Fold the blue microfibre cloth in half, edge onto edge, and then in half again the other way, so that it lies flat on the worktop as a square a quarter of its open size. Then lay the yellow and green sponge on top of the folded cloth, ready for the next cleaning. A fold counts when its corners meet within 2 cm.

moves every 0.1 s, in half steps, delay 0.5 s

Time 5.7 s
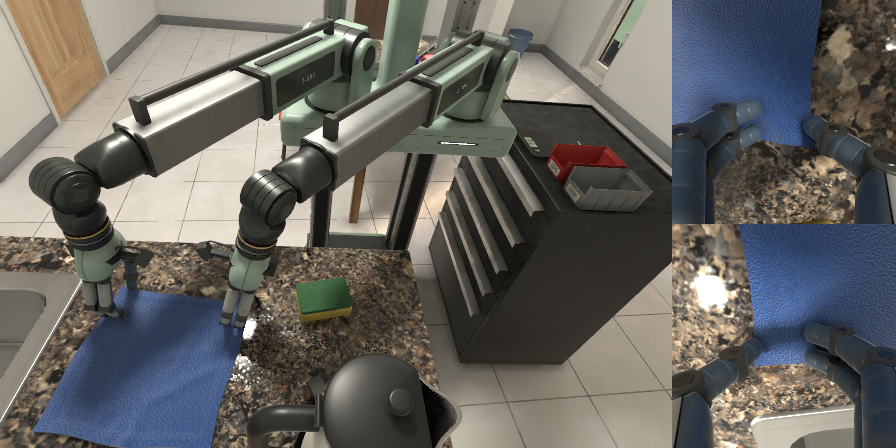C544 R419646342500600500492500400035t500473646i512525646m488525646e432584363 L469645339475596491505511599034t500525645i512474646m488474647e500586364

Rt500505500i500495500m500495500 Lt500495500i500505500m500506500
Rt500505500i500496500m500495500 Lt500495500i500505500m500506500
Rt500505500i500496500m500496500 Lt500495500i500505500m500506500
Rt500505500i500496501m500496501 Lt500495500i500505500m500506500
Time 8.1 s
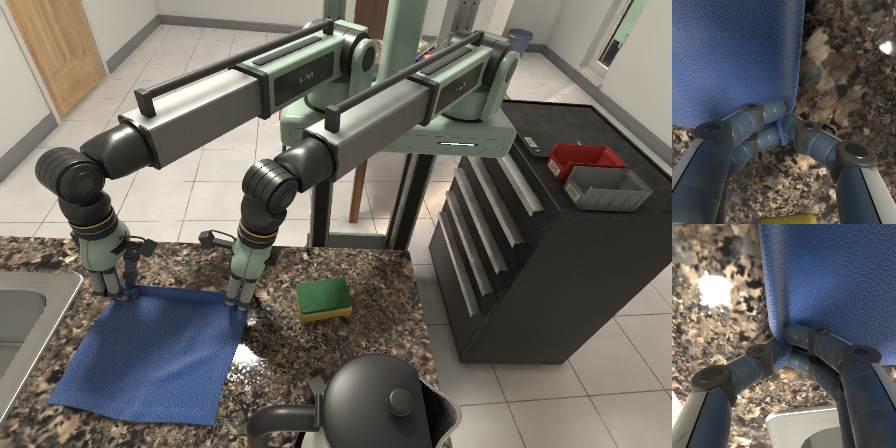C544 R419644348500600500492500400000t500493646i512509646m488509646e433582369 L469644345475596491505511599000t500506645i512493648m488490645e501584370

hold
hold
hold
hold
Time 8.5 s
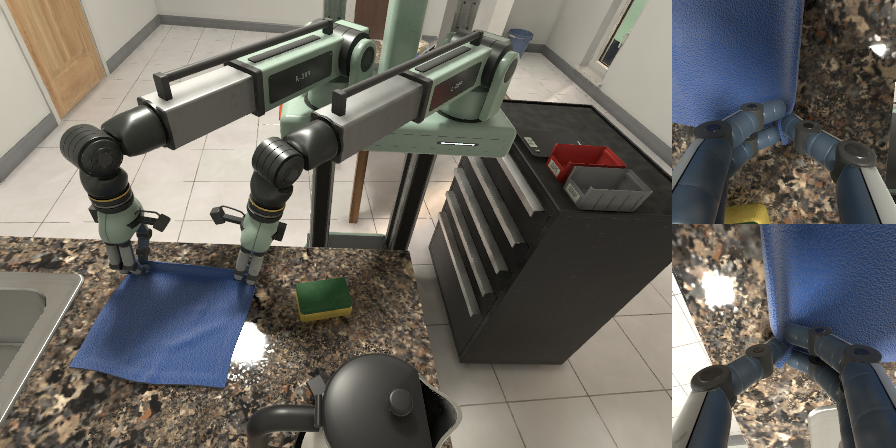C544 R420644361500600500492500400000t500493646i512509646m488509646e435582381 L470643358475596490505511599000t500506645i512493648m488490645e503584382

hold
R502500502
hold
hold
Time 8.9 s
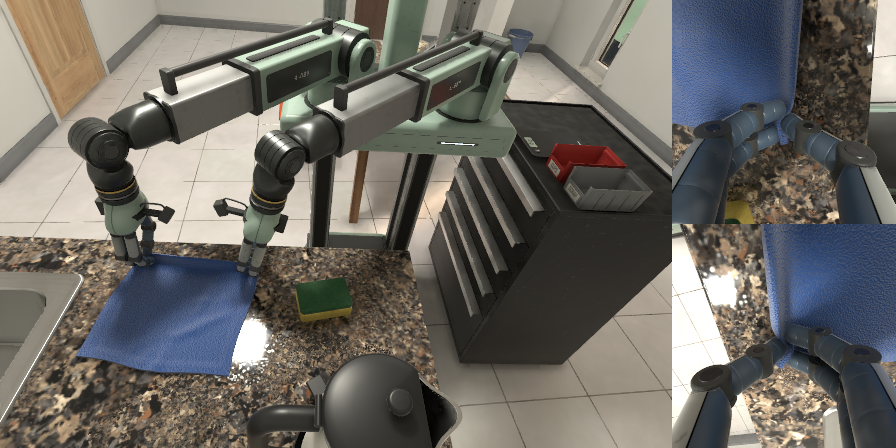C544 R420643365500600500492500400000t500493646i512509646m488509646e436582384 L470643362475596491506511599000t500506645i512493648m488490645e503583385

hold
R499474486 L501476488498500500500
R499450472 L501452474496500500500
R498430454 L498432456492500500500
R497426444498500502500 L498428446490500500500
R495428432 L497430436488500501500
R495436422 L497436428486500501500
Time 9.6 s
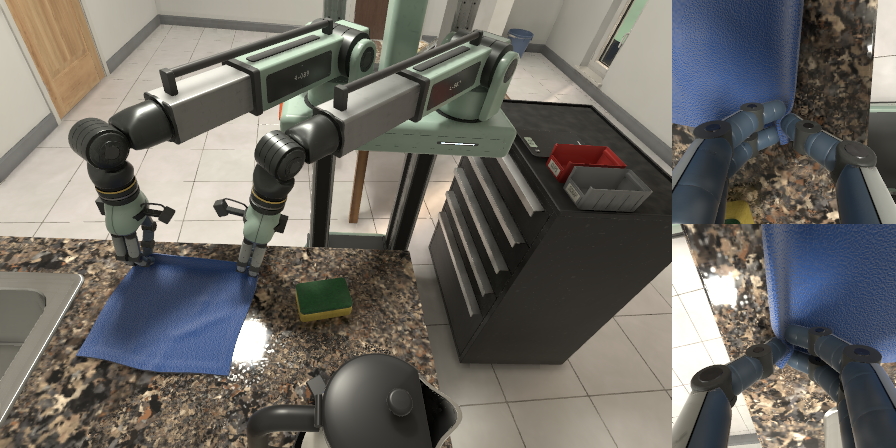C544 R420644365500600500492500400000t500493646i512509646m488509646e436582385 L470643362475596491505511599000t500506645i512493648m488490645e503583385

R494464414498502500500 L496462420484500501500
R494498410 L496494414482498501500
R496532412 L494528416482498501500
R494552420498500502500 L495548424484500501500
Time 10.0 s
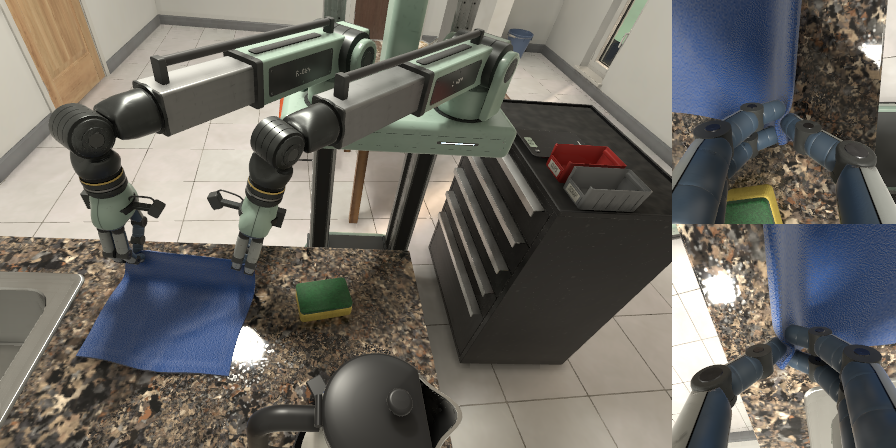C544 R420634358500600500492500400000t500493646i512509646m488509646e435574379 L470634355475596487505515599000t500506645i512493648m488490645e503576381

R497556436 L497554438488500501500
R498552450 L500550452490500500500
R498546462 L500544464492500500500
R499540470 L499538472492500500500
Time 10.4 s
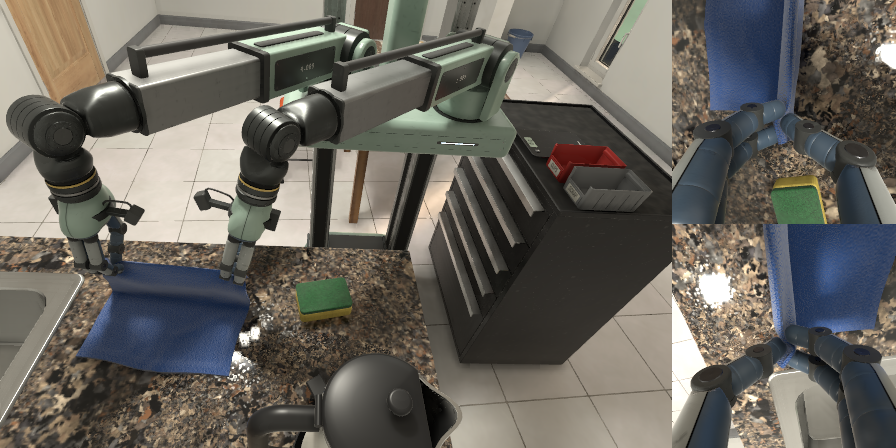C544 R419627344500600499491499400000t500494646i512509646m488509646e433568365 L469627342474594479505523597000t500506645i512493648m488490645e501570374

R499526482 L499526482
R502510492
hold
hold
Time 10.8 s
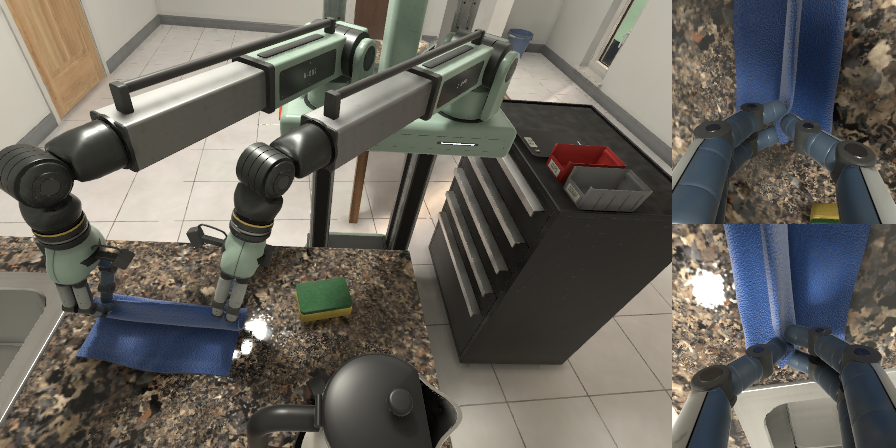C544 R418636332499600499491499400000t500494646i512509646m488509646e432576354 L468635330474592472505530595000t500505645i512493648m488490645e499579366

hold
hold
R502498508
R503498516
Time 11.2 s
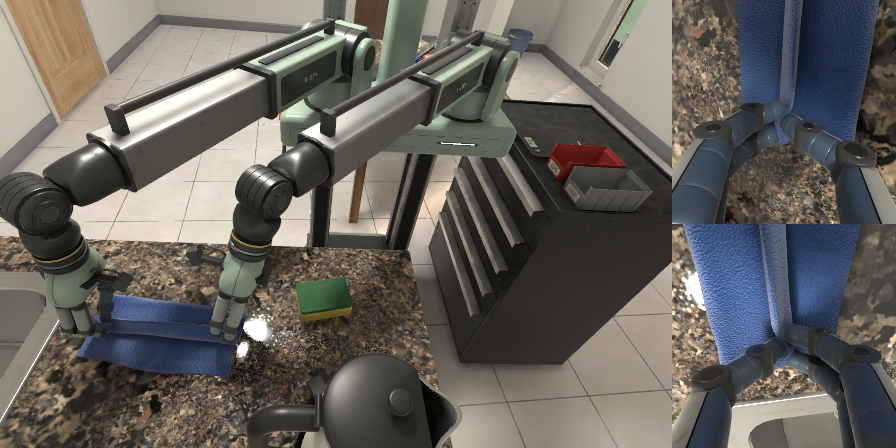C544 R417642328499600499491498400000t500494646i512509646m488509646e431580350 L467640326474591469505534594000t500505645i512493648m488490645e499584364

R503498516
hold
hold
hold
hold
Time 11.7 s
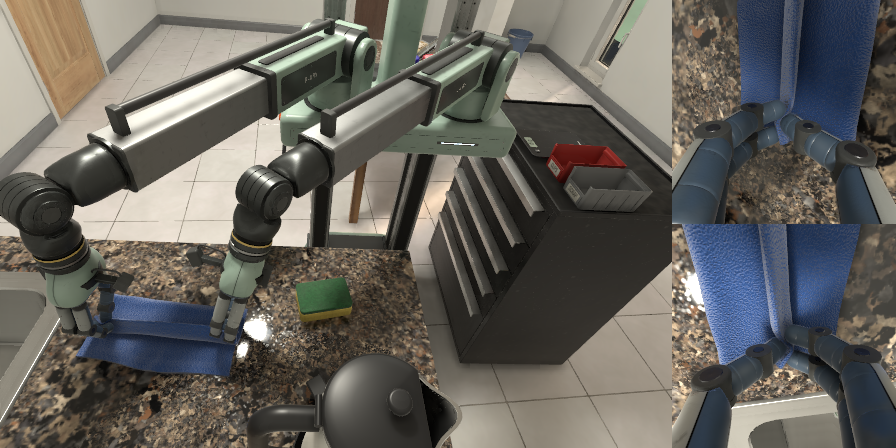C544 R417642328499600498491498400000t500494646i512509646m488509646e431581351 L467641326474591469505534594000t500505645i512493648m488490645e499584364

R503480514 L504486508
R503464526 L505476516
R504458536 L505472524
R504466536 L503478524
R503486520 L503490514
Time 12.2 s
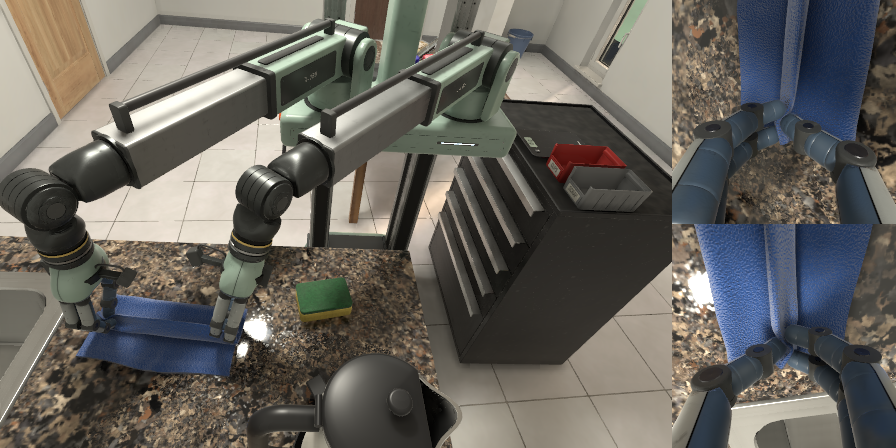C544 R417642330499600498491498400000t500494646i512509646m488509646e431581353 L467641326474591469505534594000t500505645i512493648m488490645e499584365

R502506502 L502502500
R499522484 L502514490
R499530474 L501520484
R499526472 L501516484
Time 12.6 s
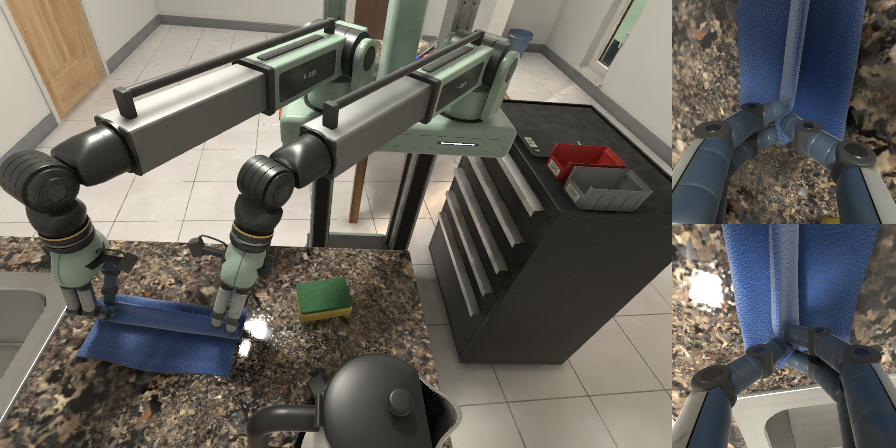C544 R418637334499600498491498400000t500494646i512509646m488509646e432577356 L467637329474591469505534594000t500505645i512493648m488490645e499582367

R499518476 L501510486
R501508484 L502504490
hold
R502498498
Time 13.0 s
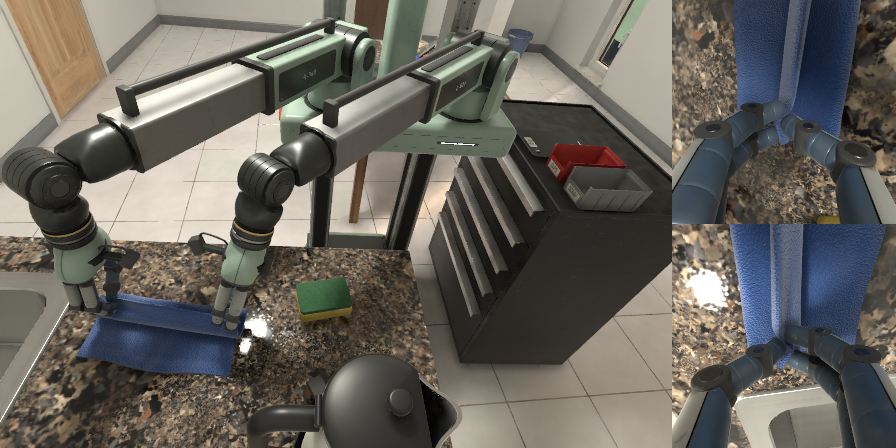C544 R418639334499600498491498400000t500494646i512509646m488509646e432577357 L467638329474591469505534594000t500505645i512493648m488490645e499581367

hold
hold
Rt500520488i500486493m500487493 Lt500481489i500518491m500511495
R502496498t500504496i500499498m500499498 L502496498t500497496i500503496m500500499
